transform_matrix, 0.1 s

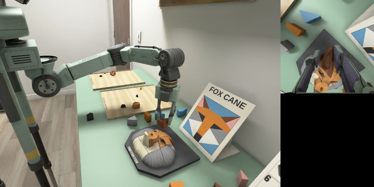R 601 -396 933, 0 0 -100, 56 -83 0, 34. Base. Camera 216 -781 1311, 50 74 -45, 83 -55 2
matrix: 0.826 0.563 0.004 0.601 0.563 -0.827 0.001 -0.396 0.003 0.002 -1.000 0.933; gripper: 0.034
base: 0.000 0.000 0.000

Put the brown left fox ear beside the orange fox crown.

matrix: 0.831 0.556 0.004 0.602 0.556 -0.831 0.001 -0.396 0.003 0.002 -1.000 0.925; gripper: 0.028
